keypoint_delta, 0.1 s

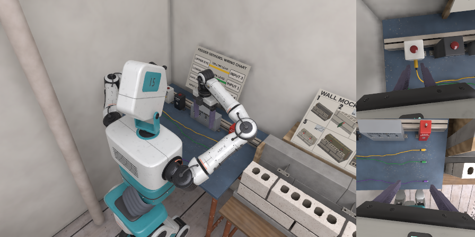R 136 832 945, 3 100 -1, 61 -3 -80, 101. L -109 1033 1468, 20 95 22, 76 0 -65, 34. Base. Camera 1130, 0 66 75, 100 0 0

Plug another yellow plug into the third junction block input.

R512518507523501501488499499 L497496494497500511489500500 B500500500
